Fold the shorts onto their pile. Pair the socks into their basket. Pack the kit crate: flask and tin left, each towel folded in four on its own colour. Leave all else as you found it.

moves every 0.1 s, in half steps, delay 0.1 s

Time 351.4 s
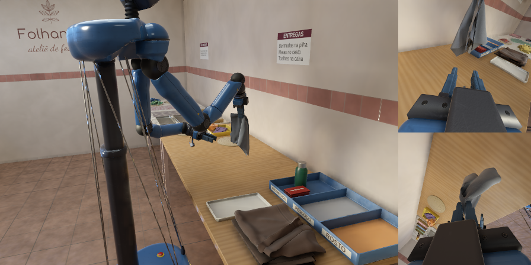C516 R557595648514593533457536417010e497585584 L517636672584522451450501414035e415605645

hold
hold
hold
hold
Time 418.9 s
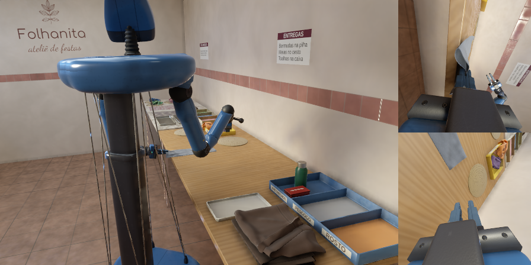C516 R542633715504570571504429570018e496632620 L435675735595519526519402503003e374637645

L490474497497500512500
L488474497497500512500
L484472495495500514500
L482470495495500514500
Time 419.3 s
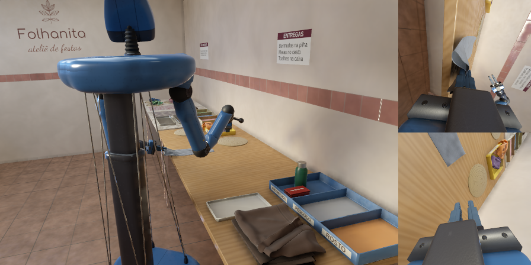C516 R542633715504570571504429570018e496632620 L432669734592529526529404507003e373638641

L482470495497500514500
L482470495497500514500
L482472495495500514500
L480472497495502514500
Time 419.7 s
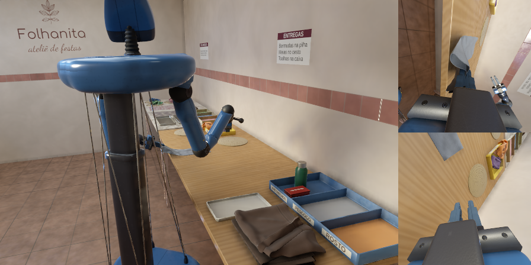C516 R542633715504570571504429570018e496632620 L429662733588540525539408509003e373638639

L480474497497502514500
L480478495497500514500
L480478493495500514500
L480476493495500516500
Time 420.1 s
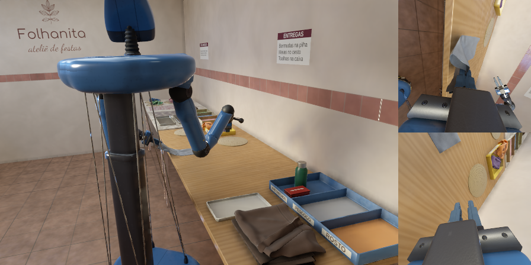C516 R542633715504570571504429570018e496632620 L424656732583551523549414512003e373638639

L480476493495500516500
L478476493495500516500
L478476495497500516500
L478476495497500516500
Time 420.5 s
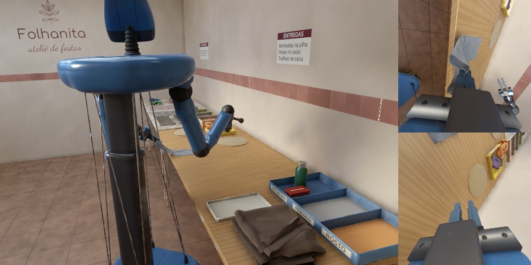C516 R542633715504570571504429570018e496632620 L420652730577560522558420515003e373638641

L480478495495500514500
L482480497495500514500
L484482495495502514500
L484484495497502512500
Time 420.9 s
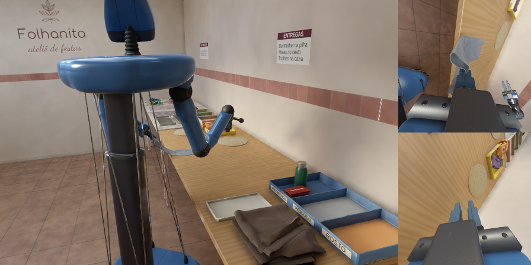C516 R542633715504570571504429570018e496632620 L415647730570569520567428518003e373637644

L486488495497500510500
L490490497497500508500
hold
L498498498
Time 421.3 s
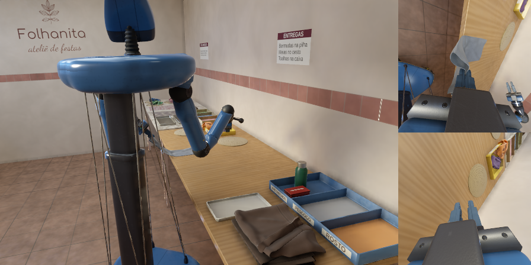C516 R542633715504570571504429570018e496632620 L412644729564575518572433519003e373637646

hold
L500500500
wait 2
L494498498500500502500
L488498497500500504500
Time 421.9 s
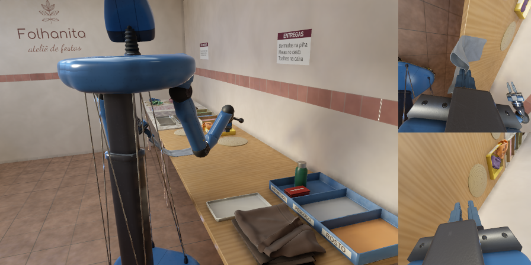C516 R542633715504570571504429570018e496632620 L412644729564575518572434519003e373637647

L482498497498500506500
L480498497498500506500
L484498497497500508500
L488498497497500508500
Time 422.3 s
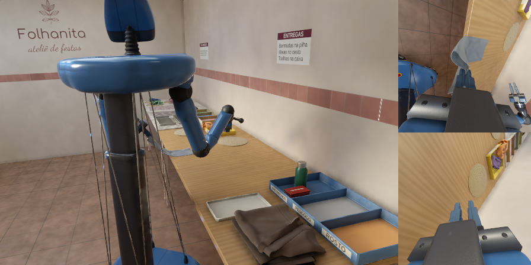C516 R542633715504570571504429570018e496632620 L409644728561577517575436520003e372636647

L490498499497500508500
L492498499497500510500
L502494500497500510500
L510490503497500510500
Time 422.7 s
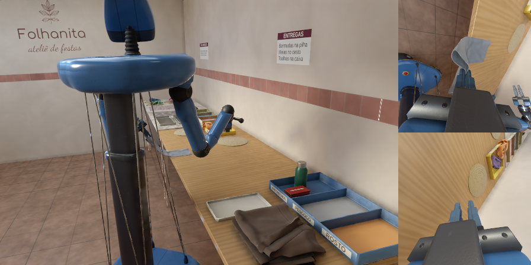C516 R542633715504570571504429570018e496632620 L407643728555582515579443521003e373636650

L520488503497500510500
L530486506497500512500
L538484508497500512500
L541484513497500512500
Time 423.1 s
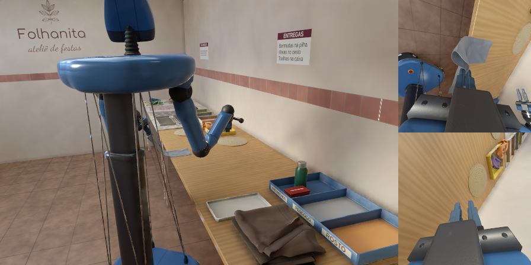C516 R541633715504570571504429570018e496632620 L411641729549586514583449522003e375635654

L541488515497500510500
L541494515497500510500
L539500515497500508500
L539500513499500508500
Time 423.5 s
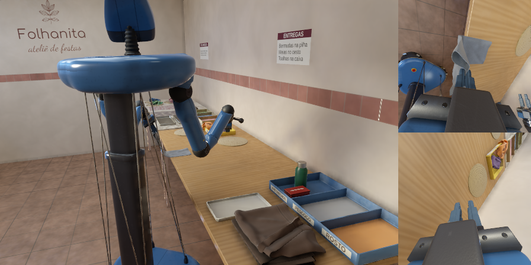C516 R542633715504570571504429570018e496632620 L420639732542590512587457523003e380632661

L543498511499498508500
L547498511497500510500
L547498511497500510500
L546500509497500508500
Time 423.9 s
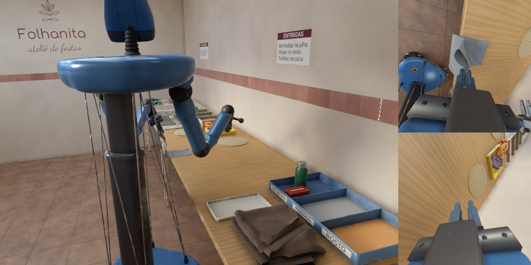C516 R541633715504570571504429570018e496632620 L430639735536593511590463524003e386629665

L542502509497500508500
L539504511497500510500
L539506511497500510500
L539510511497500510500
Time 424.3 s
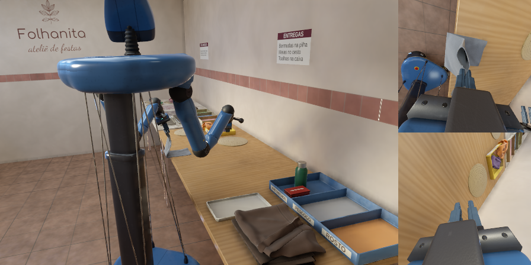C516 R542633715504570571504429570018e496632620 L440640737529595508592470525003e392626670

L537518510497500510500
L535522510497500510500
L533522510497500510500
L534522508497500512500
